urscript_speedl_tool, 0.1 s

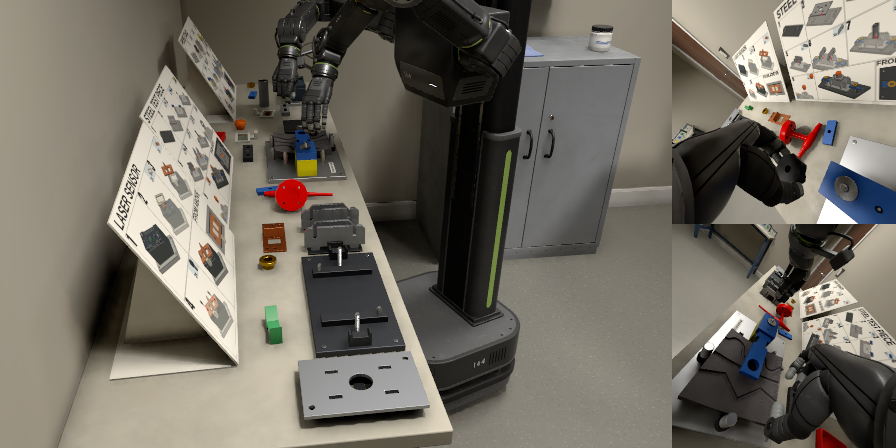R -126 507 1693, -1 100 -1, -15 -1 -99, 20, tips 13 17 90, 14 62 92, 5 37 62, -8 34 56, -18 33 50. L -58 496 1454, 0 100 -1, 34 1 94, 33, tips 12 -16 105, 17 -61 105, 3 -60 105, -10 -55 102, -24 -57 92. Base. Camera 644, 0 47 88, 100 0 0

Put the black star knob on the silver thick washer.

speedl(in_tool([-0.013, -0.045, -0.001, 0.01, -0.02, -0.10]), a=5) # right
rq_move(191) # right
set_thumb([0.000, 0.000, 0.000]) # right
set_index([0.000, 0.000, 0.000]) # right
set_middle([0.000, 0.000, 0.000]) # right
set_ring([0.000, 0.000, 0.000]) # right
set_little([0.000, 0.000, 0.000]) # right
speedl(in_tool([0.041, 0.048, 0.035, -0.02, 0.02, -0.26]), a=5) # left
rq_move(199) # left
set_thumb([0.000, 0.000, 0.000]) # left
set_index([0.000, 0.000, 0.000]) # left
set_middle([0.000, 0.000, 0.000]) # left
set_ring([0.000, 0.000, 0.000]) # left
set_little([0.000, 0.000, 0.000]) # left
set_base([0.000, 0.000, 0.00])
